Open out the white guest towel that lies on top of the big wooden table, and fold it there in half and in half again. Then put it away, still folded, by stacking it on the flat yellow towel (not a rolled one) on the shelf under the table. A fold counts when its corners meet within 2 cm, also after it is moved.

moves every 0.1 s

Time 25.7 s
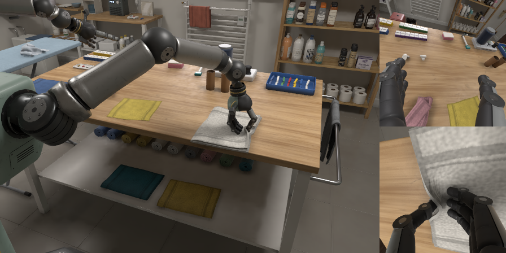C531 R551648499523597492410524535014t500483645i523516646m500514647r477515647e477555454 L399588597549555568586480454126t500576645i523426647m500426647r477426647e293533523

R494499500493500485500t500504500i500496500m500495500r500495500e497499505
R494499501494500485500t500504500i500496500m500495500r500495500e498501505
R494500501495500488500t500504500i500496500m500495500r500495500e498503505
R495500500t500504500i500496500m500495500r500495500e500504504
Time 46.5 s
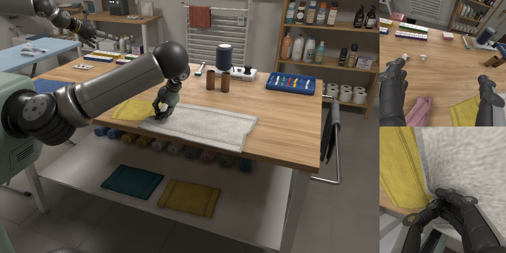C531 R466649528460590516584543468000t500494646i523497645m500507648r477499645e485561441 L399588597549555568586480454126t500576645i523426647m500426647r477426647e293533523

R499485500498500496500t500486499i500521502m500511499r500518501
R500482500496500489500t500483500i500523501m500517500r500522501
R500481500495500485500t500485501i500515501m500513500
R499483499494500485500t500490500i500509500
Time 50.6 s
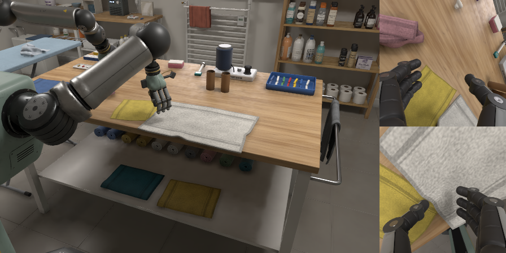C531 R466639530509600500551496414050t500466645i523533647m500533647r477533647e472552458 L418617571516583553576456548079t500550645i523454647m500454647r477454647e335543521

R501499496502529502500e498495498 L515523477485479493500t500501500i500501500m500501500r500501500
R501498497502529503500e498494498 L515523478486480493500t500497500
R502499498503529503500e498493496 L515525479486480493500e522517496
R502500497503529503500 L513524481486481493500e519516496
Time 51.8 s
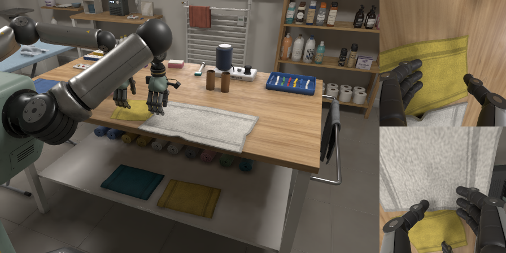C531 R468640527501600503463503407050t500466645i523533647m500533647r477533647e474549453 L429644556511596527534471589075t500548645i523455647m500455647r477455647e350559521

hold
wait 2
L499499499
L500498499
hold
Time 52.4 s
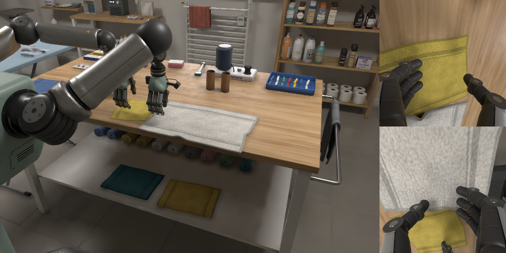C531 R468640527501600503463503407050t500466645i523533647m500533647r477533647e474549453 L429643555511596527534471589075t500548645i523455647m500455647r477455647e350559521

hold
hold
L498501499
L498503499
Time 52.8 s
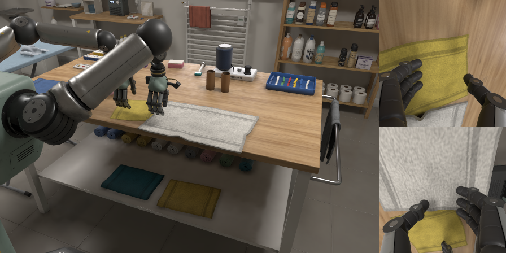C531 R468640527501600503463503407050t500466645i523533647m500533647r477533647e474549453 L429644555511596527534471589075t500548645i523455647m500455647r477455647e350559521

L498504499
L498505500
L499504500
L499503499
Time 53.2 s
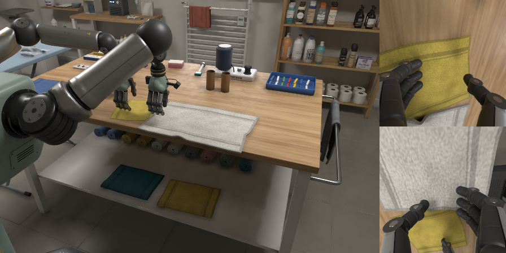C531 R468640527501600503463503407050t500466645i523533647m500533647r477533647e474549453 L429646556511596527534471589075t500548645i523455647m500455647r477455647e350560521

L499503499
L498504499
L498504499
L498504500
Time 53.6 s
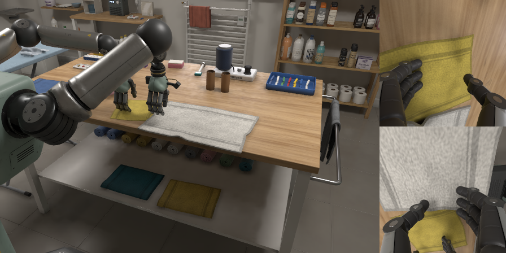C531 R468640527501600503463503407050t500466645i523533647m500533647r477533647e474549453 L429648555511596527534471589075t500548645i523455647m500455647r477455647e350561522

L499499499
hold
L499499500i500499500
hold
hold
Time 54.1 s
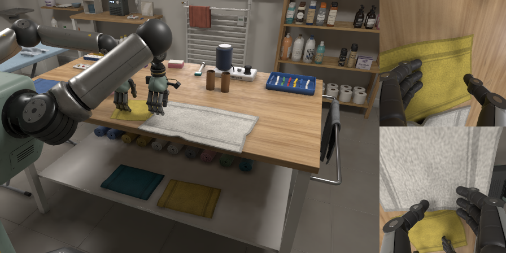C531 R468640527501600503463503407050t500466645i523533647m500533647r477533647e474549453 L429647555511596527534471589075t500548645i523455647m500455647r477455647e350561522

hold
L497499500
L492500503
L487501506
L484501507
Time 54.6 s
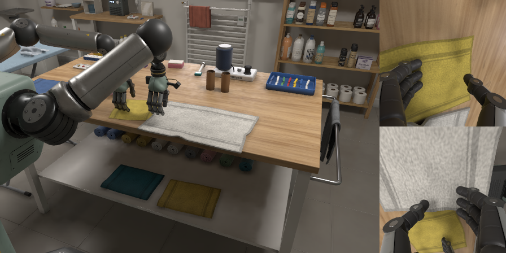C531 R468640527501600503463503407050t500466645i523533647m500533647r477533647e474549453 L427648557511596527534471589075t500548645i523455647m500455647r477455647e348561523

L482501507
L483501507
L486500506
L491500503
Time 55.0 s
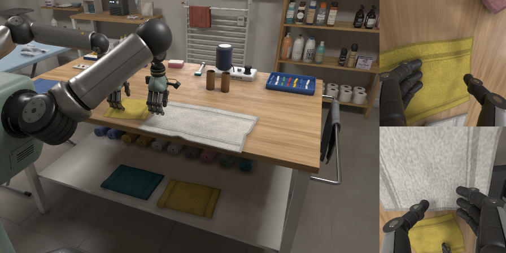C531 R468640527501600503463503407050t500466645i523533647m500533647r477533647e474549453 L420648560511596527534471589075t500548645i523455647m500455647r477455647e342560527

Lm500499500
Lr500499500
hold
R498499500 L498499500i500498500
R492502504 L498493500
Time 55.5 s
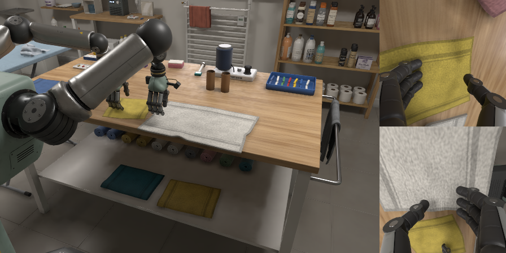C531 R468640527501600503463503407050t500466645i523533647m500533647r477533647e474549453 L420647560511596527534471589075t500548645i523455647m500455647r477455647e341560527

R485506508 L498485500
R483509508499500500500 L496481500i500501500
R484511507e498514516 L495481500i500501500
R488512505e502517512 L494482501
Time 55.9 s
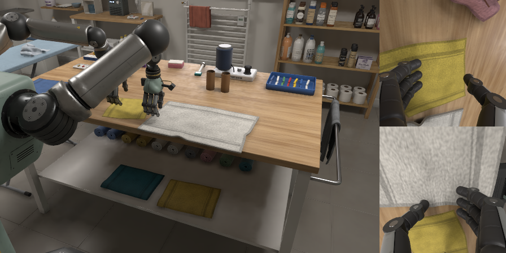C531 R462644531501600502463502407050t500466645i523533647m500533647r477533647e472552458 L418641560511596527534471589076t500548645i523454647m500454647r477454647e339556526

R492513502e502514509 L494485501
R495507501 L496491500
hold
R499498500
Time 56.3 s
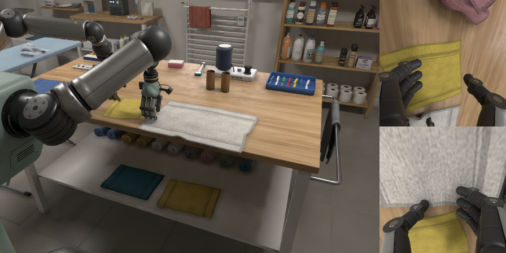C531 R460648532501600502463502407050t500466645i523533647m500533647r477533647e473555460 L417637561511596527534471589076t500548645i523454647m500454647r477454647e338554526

hold
hold
R499501499
R499504499
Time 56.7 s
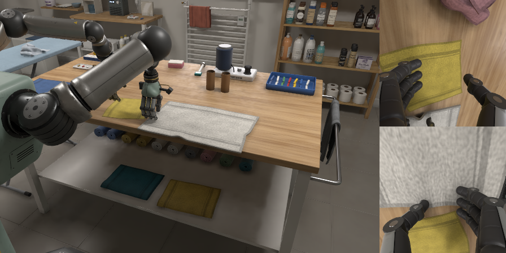C531 R460648532501600502463502407050t500466645i523533647m500533647r477533647e473555460 L417637561511596527534471589076t500548645i523454647m500454647r477454647e338554526

R499505499
R499504499
R498504499
R498504499
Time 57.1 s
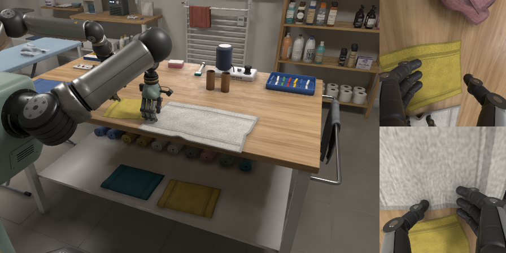C531 R460650532501600502463502407049t500466645i523532646m500533647r477533647e473556460 L417637561511596527534471589076t500548645i523454647m500454647r477454647e338554526

R499499499
Ri500501500
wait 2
Rm500500499
hold
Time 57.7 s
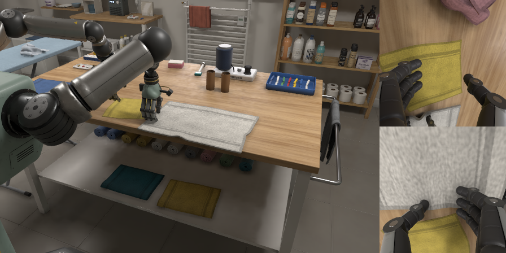C531 R460650532501600502463502407049t500466645i523532646m500533646r477533647e473556460 L417637561511596527534471589076t500548645i523454647m500454647r477454647e338554526

Rt500501500i500500501m500499500r500499500
Rt500505500i500496500m500495500r500496500
Rt500508500i500492500m500492501r500492500
R499500500t500505500i500495500m500490500r500494500
R499501500t500506500i500495500m500495500r500495500
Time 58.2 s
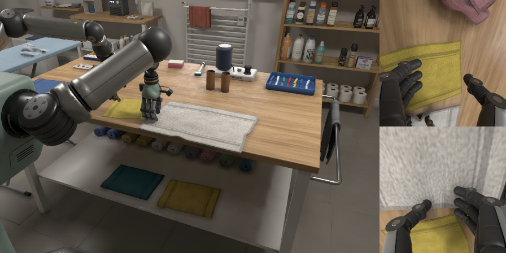C531 R460650532501600502463502407038t500471645i523528647m500527647r477527647e473556460 L417637561511596527534471589076t500548645i523454647m500454647r477454647e338554526

Rt500506500i500495500m500495500r500495500
Ri500495500
Rt500504499i500498500r500498500
Rt500507498i500496499m500495499r500497499
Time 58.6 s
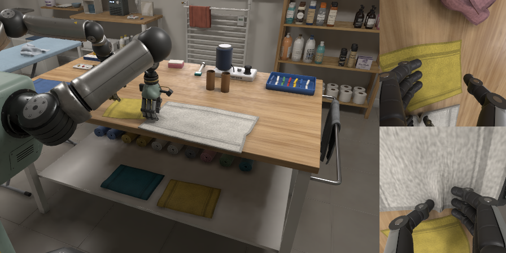C531 R460650532501600501463502407029t500476645i523524647m500523647r477523646e473556460 L417637561511596527534471589076t500548645i523454647m500454647r477454647e338554526

Rt500508498i500496499m500495499r500496499
Rt500506498
Rt500502500i500498500r500498500
hold
Rt500499501
Rt500499501
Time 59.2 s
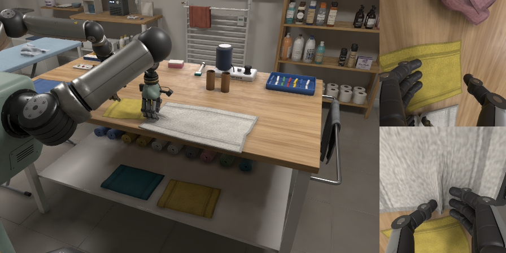C531 R460650532501600502463502407021t500480644i523520646m500519646r477519646e473556461 L417637561511596527534471589076t500548645i523454647m500454647r477454647e338554526

Rt500498501m500500501
Ri500500501
Rr500501501
R499496500t500497500i500502500m500502500r500502500
R499490500t500492500i500506500m500507500r500507500
R498481499t500489500i500510500m500511500r500511500
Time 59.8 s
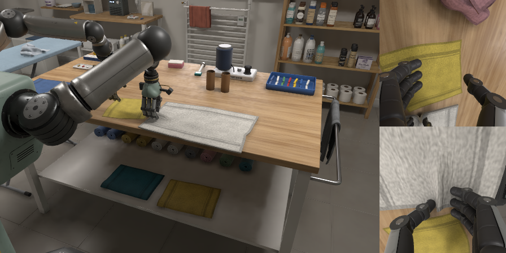C531 R460647532501600501463502407029t500476645i523524646m500523646r477523646e473555460 L417637561511596527534471589076t500548645i523454647m500454647r477454647e338554526

R498475499t500490500m500510500e498494499
R498481500500494500500t500493500e499500501
R499493500499487500500e499504504
R499499500498477499500i500501500e499507507
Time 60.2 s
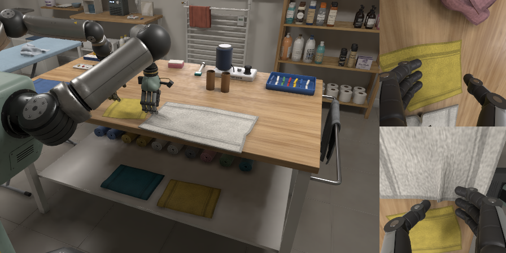C531 R460641532501600501477501403045t500468645i523530647m500531646r477530646e473554459 L417637561511596527534471589076t500548645i523454647m500454647r477454647e338554526

R499501500498469498500e500509507
R499501500499465498500e500510507
R499500500498463498500e500510507
R499499500498462498500e499509508
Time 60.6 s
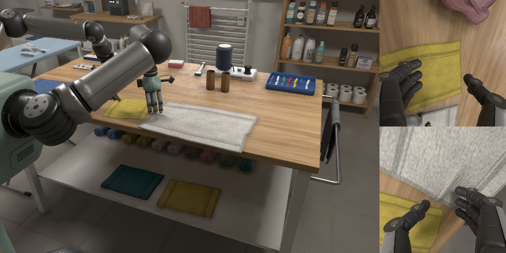C531 R460642532504600500531498405045t500468645i523530647m500531646r477530646e473558462 L417637561511596527534471589076t500548645i523454647m500454647r477454647e338554526

R499500500498462499500e499507506
R499501500498462499500e499504504
R500501499498462498500e499502503
R499500499498465498500
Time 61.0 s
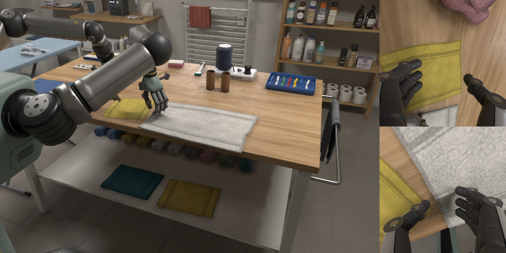C531 R460643532506600500578495437045t500468645i523531647m500531646r477530646e473559463 L417637561511596527534471589076t500548645i523454647m500454647r477454647e338554526

R499500500499469499500e499502502
R499500500499477499500
R499500499499487499500
R499498499500494500500
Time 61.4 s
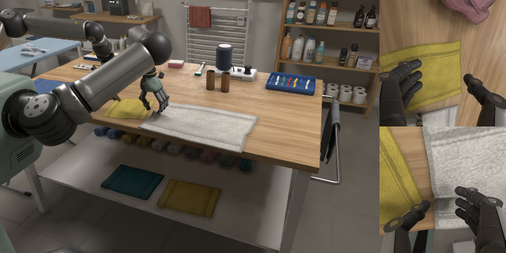C531 R460643533508600500592493463045t500468645i523531647m500531646r477530646e473559463 L417637561511596527534471589076t500548645i523454647m500454647r477454647e338554526

R498499499500498500500
hold
hold
hold
R499501500
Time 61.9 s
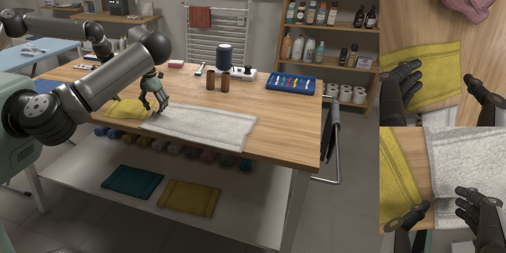C531 R460643532508600500593493463045t500468645i523531647m500531646r477530646e473559462 L417637561511596527534471589076t500548645i523454647m500454647r477454647e338554526

R499503500
R499504500500500501500
R499504500
R500505499
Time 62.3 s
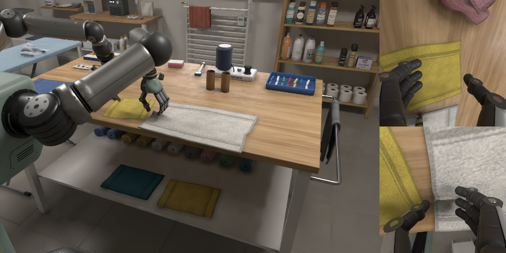C531 R460645533506600500593494463045t500468645i523531647m500531646r477530646e473560463 L417637561511596527534471589076t500548645i523454647m500454647r477454647e338554526

R500505499
R499504499500500501500
R499504500
R499505500
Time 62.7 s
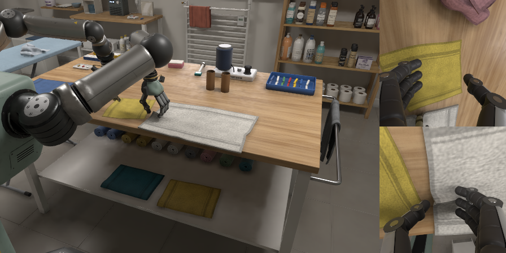C531 R461647533505600500593495463045t500468645i523531647m500531646r477530646e474561463 L417637561511596527534471589076t500548645i523454647m500454647r477454647e338554526

R499505500e498500502
R499504499
R499503499
R499503499
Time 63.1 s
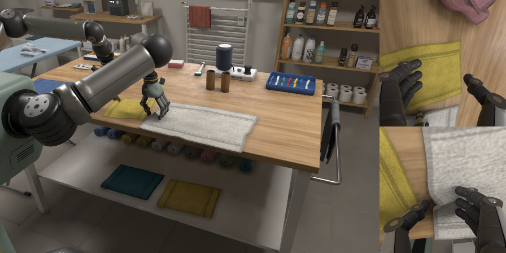C531 R461650533505600500593495463045t500468645i523531647m500531646r477530646e474561463 L417637561511596527534471589076t500548645i523454647m500454647r477454647e338554526

R499503499500500501500
hold
R499499499500500500500
Rr500501501
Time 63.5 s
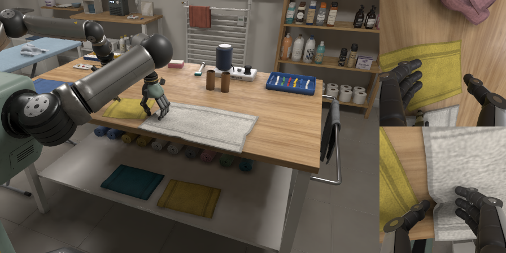C531 R461650533505600500593495463045t500468645i523530647m500531646r477531646e474561463 L417637561511596527534471589076t500548645i523454647m500454647r477454647e338554526

hold
hold
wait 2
R500499500500503500500t500502500i500498500m500499500r500498500
R501499500500505500500t500505500i500495500m500495500r500495500
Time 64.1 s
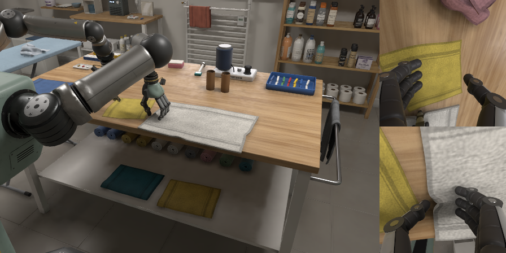C531 R461650533505600500592495461044t500468645i523530647m500530646r477530647e474561463 L417637561511596527534471589076t500548645i523454647m500454647r477454647e338554526

R502499499500505500500t500509500i500491500m500492500r500491500
R502499499501504500500t500511500i500489500m500489500r500489500
R501499499t500502500i500499500m500499500r500499500
R501499498t500506498i500497499m500497499r500497499
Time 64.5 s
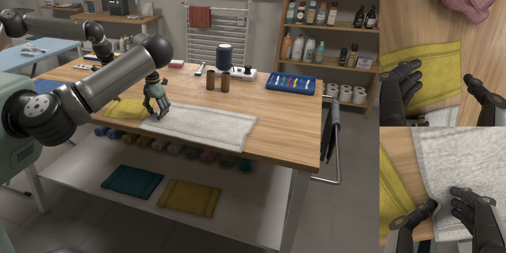C531 R462650533505600500590496457029t500476645i523522647m500523646r477523646e474561463 L417637561511596527534471589076t500548645i523454647m500454647r477454647e338554526

R502500498500500500500t500509498i500496499m500496499r500495499e497495501
R502499498t500509498m500495499
R501498498
R501499498t500505499i500496500m500497500r500497500
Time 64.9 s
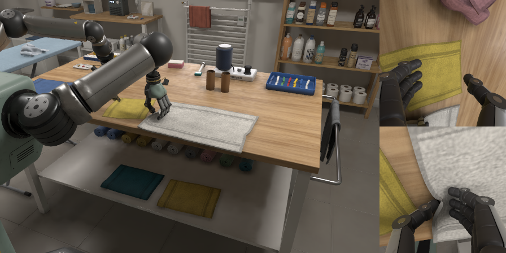C531 R464650532505600500590496457017t500484643i523518646m500519645r477518646e474559462 L417637561511596527534471589076t500548645i523454647m500454647r477454647e338554526

R501499499t500504499m500497500r500497500
R500499499i500497500m500497500r500497500
hold
R499499499t500500501
Rt500499501
Rt500498502m500501501r500500501
R499499499500500501500t500497501i500501500
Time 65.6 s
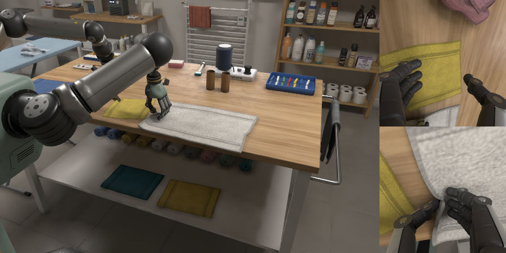C531 R464650532505600500590496457012t500485643i523515646m500516646r477515646e474559462 L417637561511596527534471589076t500548645i523454647m500454647r477454647e338554526

R500499499502500506500t500498501i500501501e504498493
R501499499504500512500e509498485
R501499498506500515500e513501481
R501499498507500516500
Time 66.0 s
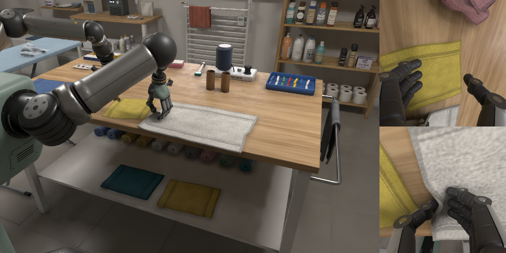C531 R465649532490599505589511457015t500484644i523515646m500516646r477515647e478559455 L417637561511596527534471589076t500548645i523454647m500454647r477454647e338554526

R501499498507500516500e516510478
R501499498508500516500t500499500
R500499498508500516500e513509479
R500500498507500514500
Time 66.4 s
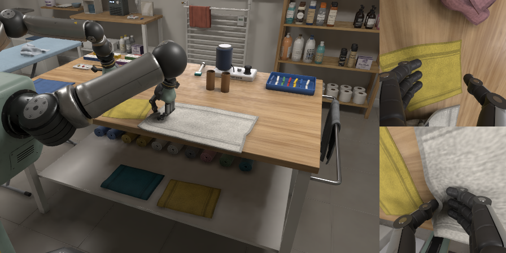C531 R465649531467593516584537460015t500483644i523515646m500516646r477515646e485562445 L417637561511596527534471589076t500548645i523454647m500454647r477454647e338554526

R500500499504500509500r500501500
hold
hold
hold
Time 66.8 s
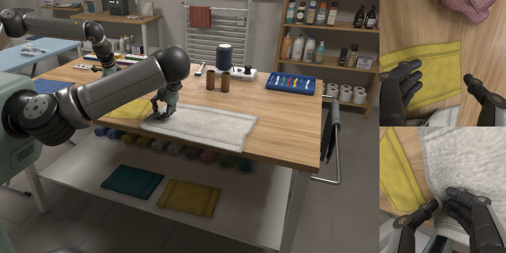C531 R465648531459589519580545461015t500483644i523515646m500516646r477515646e486564442 L417637561511596527534471589076t500548645i523454647m500454647r477454647e338554526

R498501499498499494500t500501500i500499500r500499500
R498501499496499489500t500504499i500498500m500498500r500498500
R499501499496499490500t500507497i500497499m500497499r500497499
R500501499498498495500t500508497
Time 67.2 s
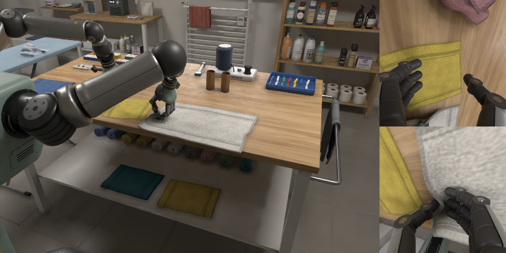C531 R465649531469594515585534461010t500486644i523512646m500514645r477513646e484561446 L417637561511596527534471589076t500548645i523454647m500454647r477454647e338554526

R501501498500498499500t500506498i500498499m500498499r500498499
R502500498502498502500m500499500r500499500
R502500498504498506500
R501500498505498508500m500499500r500499500e505505491
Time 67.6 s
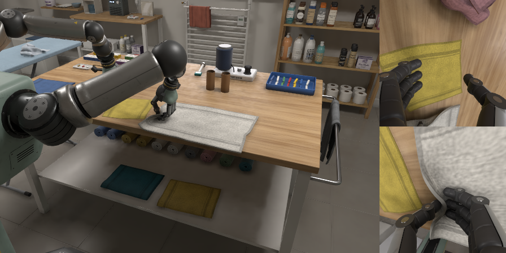C531 R466649531466593516585538464005t500489642i523510645m500512645r477511645e485562444 L417637561511596527534471589076t500548645i523454647m500454647r477454647e338554526

R500500498504498505500i500499500
Rt500503499e499498500
hold
Rm500499501
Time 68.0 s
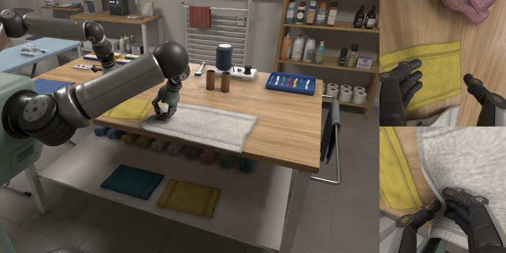C531 R467649530461590519584543467004t500489642i523509645m500511644r477510645e485561442 L417637561511596527534471589076t500548645i523454647m500454647r477454647e338554526

hold
hold
R503497497501505503500
R509495495502510506500e508506484
R512494493503512507500t500503499r500499500e508504480
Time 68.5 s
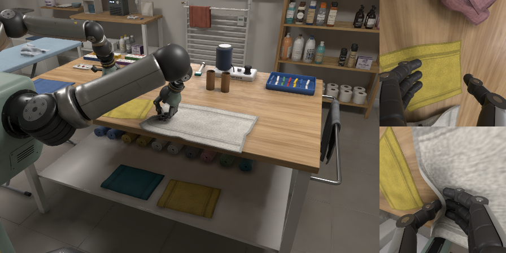C531 R469649530459588523580547462003t500490642i523509645m500511646r477510645e487562438 L417637561511596527534471589076t500548645i523454647m500454647r477454647e338554526

R511493493503512507500i500499500
R510493494502511506500m500498499
R509494495502509505500
R505496497501505503500t500503499
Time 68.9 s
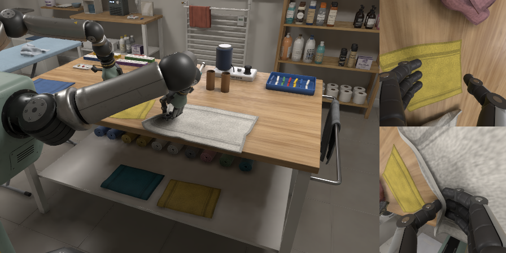C531 R474646527455583533567556451003t500491642i523509645m500511646r477509645e490565428 L417637561511596527534471589076t500548645i523454647m500454647r477454647e338554526

hold
hold
hold
hold
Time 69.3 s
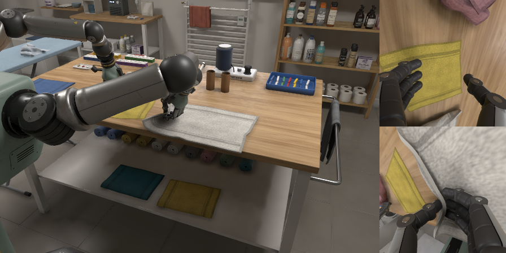C531 R475646527455583534566556450003t500491642i523508645m500512646r477509645e491565428 L417637561511596527534471589076t500548645i523454647m500454647r477454647e338554526

hold
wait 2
R505498497500497500500
R512497495500494500500
R515496494500493500500
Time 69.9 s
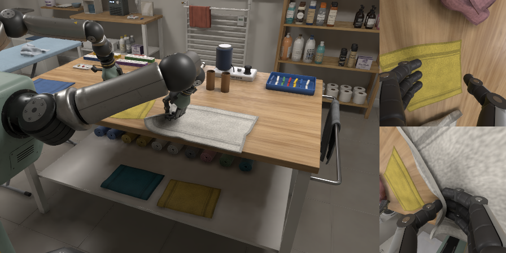C531 R477645526453583531568556453003t500491642i523508645m500512646r477509645e490565429 L417637561511596527534471589076t500548645i523454647m500454647r477454647e338554526

R515496493500492500500
R515495493500491500500
R515496494500492500500
R513497494500493500500
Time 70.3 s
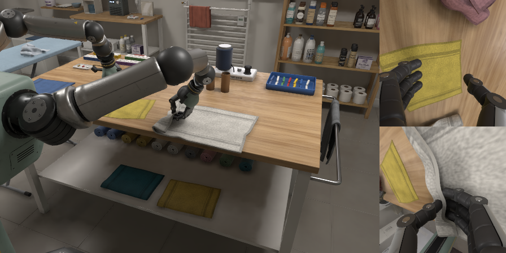C531 R484644523450582526573557462003t500491642i523508645m500512646r477509645e488562433 L417637561511596527534471589076t500548645i523454647m500454647r477454647e338554526

R511498494500494499500
R506498497
R501498499500499500500
hold
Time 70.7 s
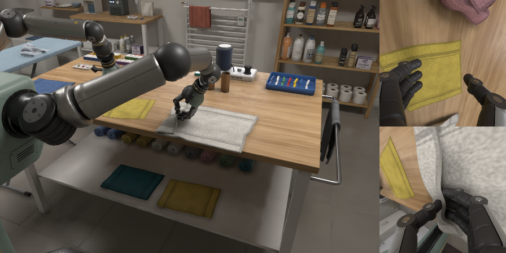C531 R488644522448583523576556467003t500491642i523508645m500512646r477509645e487560436 L417637561511596527534471589076t500548645i523454647m500454647r477454647e338554526

hold
R500499499500500499500 L498497500
R508496495498500495500 L495487501e499489494
R516493491496499490500 L492474502e496481491
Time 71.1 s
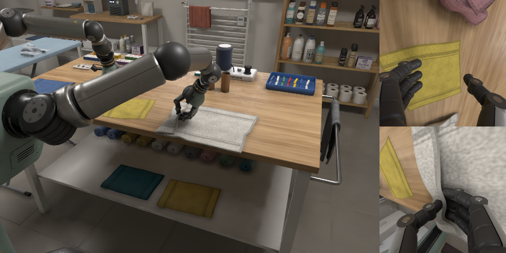C531 R490644521451584521577554466003t500491642i523508645m500512646r477509645e486559436 L417635561511596527534471589076t500548645i523454647m500454647r477454647e337552525

R521491488494499486500 L488461505e493479491
R524492487493499485500 L485456509502502501500e492483493
R527493487495499487500 L487465511506509503500
R530495486496499489500 L491477511510515505500
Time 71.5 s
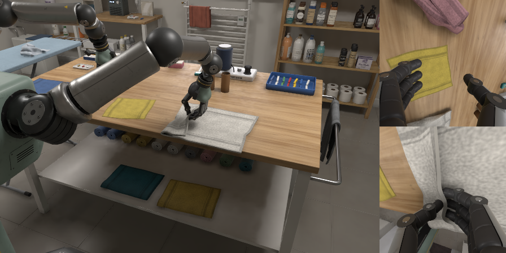C531 R501641516469594513587534464002t500492642i523508645m500512646r477509645e481551440 L411618565511595531540468586076t500548645i523454647m500454647r477454647e333543522

R533496484497500492500 L493483511513518506500
R536497483499500495500t500502500m500497499 L492484513513518507500
R537497483499500496500 L492484514513518506500
R537498484499500496500 L492485515513518506500
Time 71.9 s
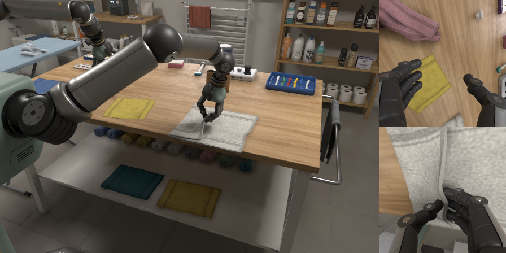C531 R518640509477597511589525463002t500492642i523508645m500512646r477509645e480550442 L409611571513588545565458564076t500548645i523454647m500454647r477454647e328537519

R536498484500500496500m500496499 L491485515513518506500
R536499483500500496500i500499501r500499501 L491485515513518506500
R533500485500500497500i500499500e500508508 L491485514513518506500
R528501487500500497500t500502499e501508507 L491484515513518506500
